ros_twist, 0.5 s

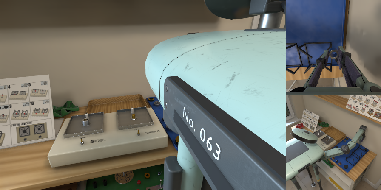R 839 -201 139, 6 0 -100, 100 5 6, 26. Base. Camera -74 233 443, 91 -13 -39, -15 -99 -4

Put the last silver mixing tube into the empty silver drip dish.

twist: {linear: {x: -0.133, y: 0.180, z: 0.032}, angular: {x: 0.00, y: 0.09, z: -0.01}}
gripper: {position: 0.022}
cmd_vel: {linear: {x: 0.000, y: 0.000}, angular: {z: 0.000}}
